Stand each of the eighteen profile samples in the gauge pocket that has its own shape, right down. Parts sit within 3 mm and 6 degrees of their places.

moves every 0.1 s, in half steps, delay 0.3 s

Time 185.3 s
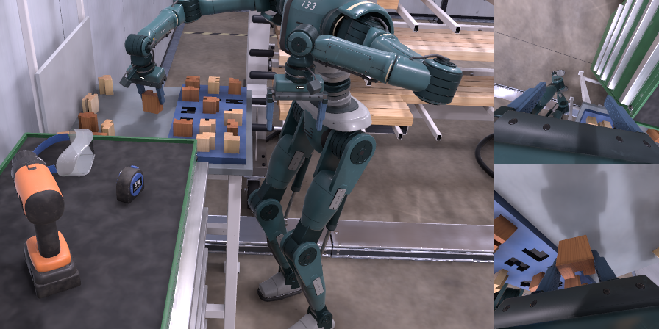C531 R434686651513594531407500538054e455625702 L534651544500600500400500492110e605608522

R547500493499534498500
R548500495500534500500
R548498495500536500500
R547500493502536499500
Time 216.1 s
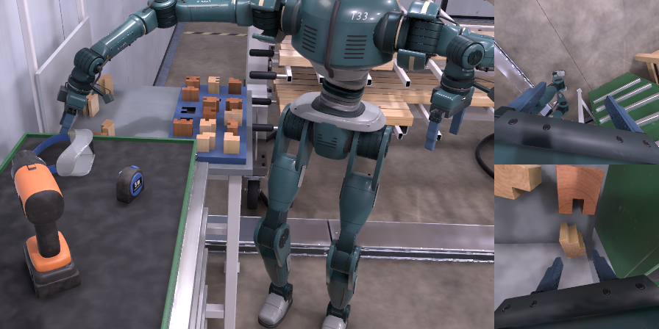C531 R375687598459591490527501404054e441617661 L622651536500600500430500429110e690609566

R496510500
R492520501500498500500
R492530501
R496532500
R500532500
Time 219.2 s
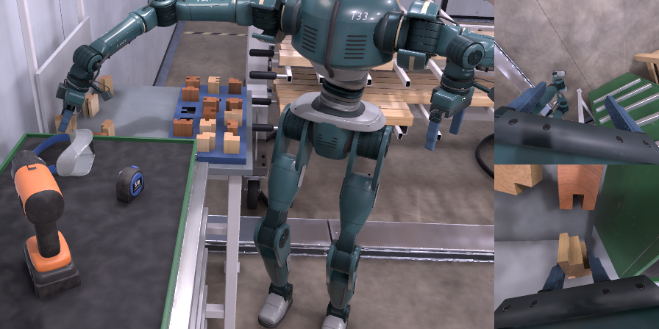C531 R375683599459591490525501403040e441615662 L622651536500600500430500429110e690609565

R556498535500536500500
R556500535501536497500
R556500535501536497500
R555500533500536500500
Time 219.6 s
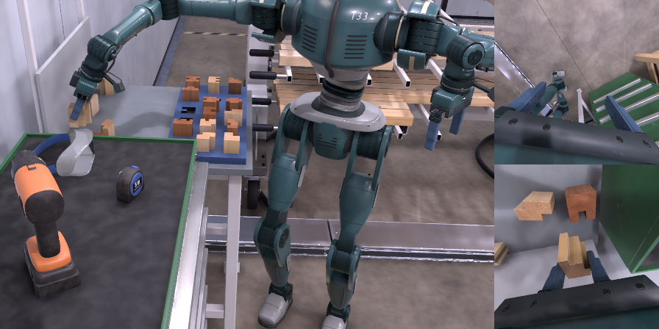C531 R385678605457590499503500400040e443613671 L622651536500600500430500429110e690609565

R555502533500536500500
R555502533502536499500
R558504534501536497500
R559504536499536498500
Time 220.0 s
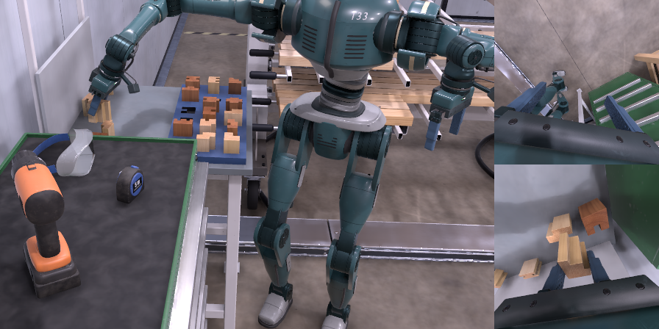C531 R397678613459591511475500403040e445612676 L622651536500600500430500429110e690609565

R557504537500536500500
R558504534502536499500
R558504534502536499500
R557504532500536500500
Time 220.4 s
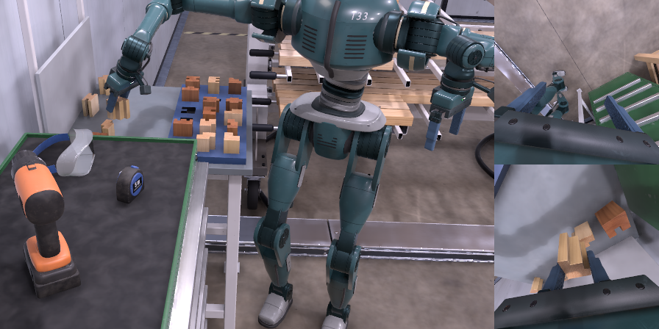C531 R410679621464591521450500414040e446611680 L622651536500600500430500429110e690609565

R558504534499536498500
R556504535499536498500
R556506535500536500500
R558508534502536499500
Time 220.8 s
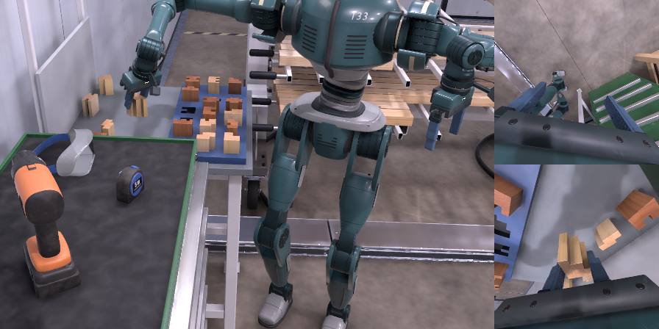C531 R423679628471591531428500431040e447611684 L622651536500600500430500429110e690609565

R559508532502534499500e510504518 Le501500502
R559506532500534500500
R559506532499534498500
R554508531499534498500
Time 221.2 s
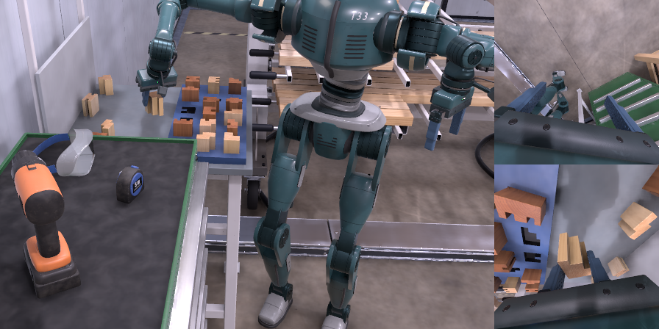C531 R436681636481591538412501453040e449610688 L622651536500600500430500429110e690609565

R548510527500530500500
R543510525500526500500
R539510520500524500500
R530516515500520500500
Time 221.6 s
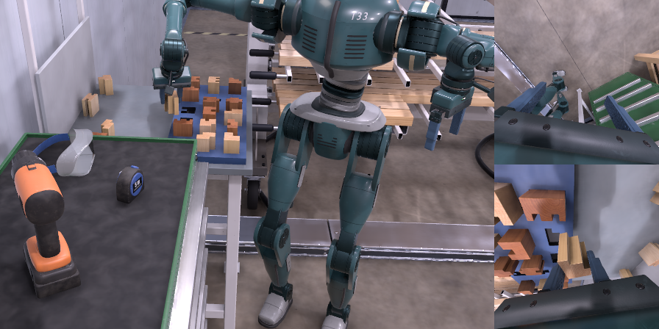C531 R448682643491591541403501478040e452610692 L622651536500600500430500429110e690608566

R522522510501514497500
R511526506
R503530501500502500500
R500524500
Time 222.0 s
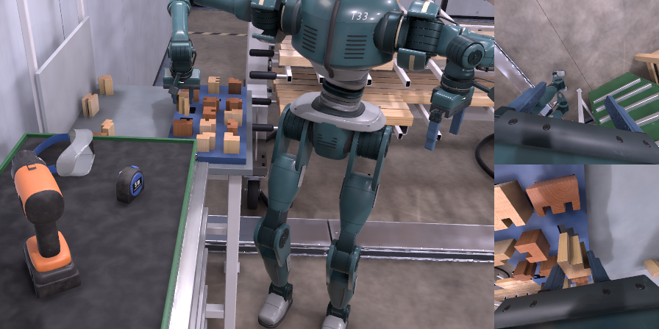C531 R457685648498591542400500496040e454609695 L622651536500600500430500429110e690608566

R501516502
R500508500
hold
hold
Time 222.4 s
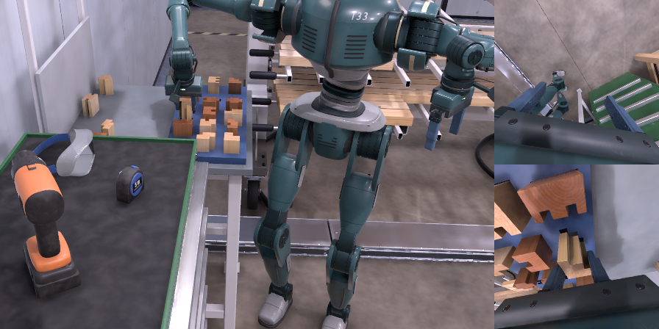C531 R458691649501590543400501499040e452609693 L622651536500600500430500429110e690608566

R502502499
R502506499
R500508500
R500508500
hold
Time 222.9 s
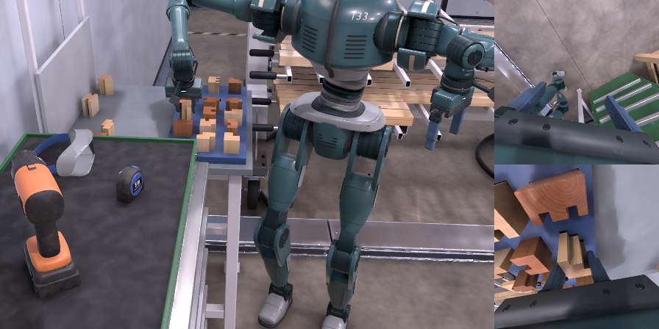C531 R459692649501591542400501499040e452609693 L622651536500600500430500429110e690608566

hold
hold
hold
hold
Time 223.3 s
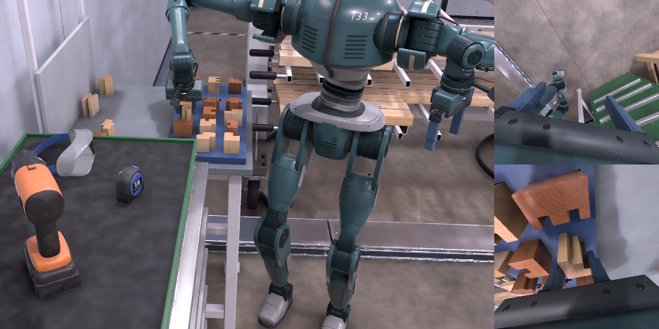C531 R459694649501591542400501499040e452609692 L622651536500600500430500429110e690608566

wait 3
R500506500
R501510502
R501512502
R500512500
R500512500
R500510500
hold
